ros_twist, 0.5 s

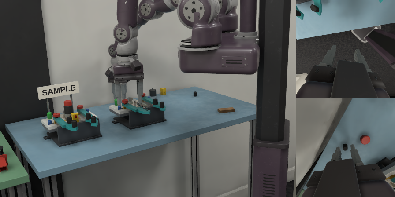R 563 -312 43, 1 0 -100, -100 -9 -1, 33. L 300 181 180, 1 0 -100, -87 -50 -1, 60. Base. Camera -185 1296 527, 34 -90 -27, -94 -34 -5

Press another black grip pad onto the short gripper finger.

right_twist: {linear: {x: 0.006, y: 0.010, z: -0.020}, angular: {x: 0.00, y: 0.00, z: 0.00}}
right_gripper: {position: 0.033}
left_twist: {linear: {x: 0.000, y: 0.000, z: 0.000}, angular: {x: 0.00, y: 0.00, z: 0.00}}
left_gripper: {position: 0.060}
cmd_vel: {linear: {x: 0.000, y: 0.000}, angular: {z: 0.000}}
